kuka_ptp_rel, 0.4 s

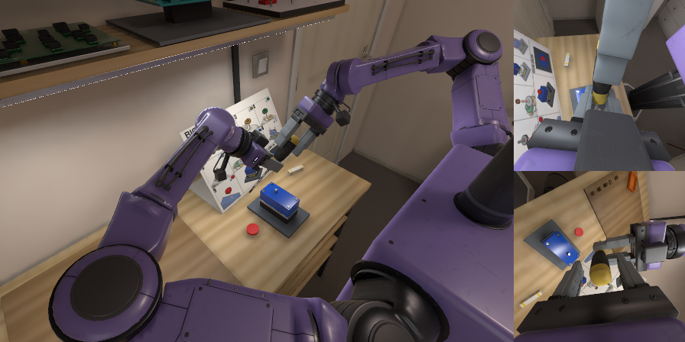R joints 140 45 62 122 -36 -49 92, 425 -11 1147, 19 63 -76, 23 72 65, 62. L joints 114 47 75 106 -15 -71 -41, 437 29 1103, -21 -69 -70, -96 29 0, 26. Torso joints 756. Base. Camera 108 388 1523, 54 -49 -68, -67 -75 1

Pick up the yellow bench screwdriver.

R: PTP_REL {A1 -1.07, A2 -1.63, A3 -0.24, A4 -0.32, A5 -1.72, A6 1.90, A7 0.46}
L: PTP_REL {A1 0.05, A2 -0.04, A3 0.03, A4 -0.08, A5 0.09, A6 -0.10, A7 0.05}
L: GRIP(0.0)
